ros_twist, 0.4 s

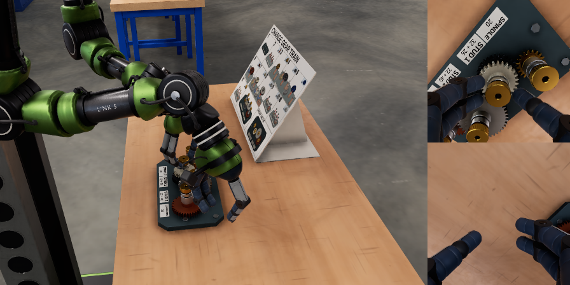R 391 -340 162, 0 0 -100, -72 69 0, 38, tips 0 -28 145, 12 27 146, -12 27 146. L 331 -45 85, 0 0 -100, 77 63 0, 31, tips 0 25 145, 12 -24 147, -12 -24 147. Base. Camera 327 -951 698, 8 84 -53, 99 -10 -2

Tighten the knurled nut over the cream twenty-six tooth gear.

right_twist: {linear: {x: 0.000, y: 0.000, z: 0.000}, angular: {x: 0.00, y: 0.00, z: 0.00}}
right_gripper: {position: 0.038}
right_thumb: {thumb_x: 0.000, thumb_y: 0.000, thumb_z: 0.000}
right_index: {index_x: 0.000, index_y: 0.000, index_z: 0.000}
right_middle: {middle_x: 0.000, middle_y: 0.000, middle_z: 0.000}
left_twist: {linear: {x: 0.000, y: 0.000, z: 0.000}, angular: {x: 0.00, y: 0.00, z: 0.00}}
left_gripper: {position: 0.022}
left_thumb: {thumb_x: 0.000, thumb_y: -0.008, thumb_z: 0.003}
left_index: {index_x: 0.000, index_y: 0.013, index_z: 0.000}
left_middle: {middle_x: 0.000, middle_y: 0.013, middle_z: 0.000}
cmd_vel: {linear: {x: 0.000, y: 0.000}, angular: {z: 0.000}}
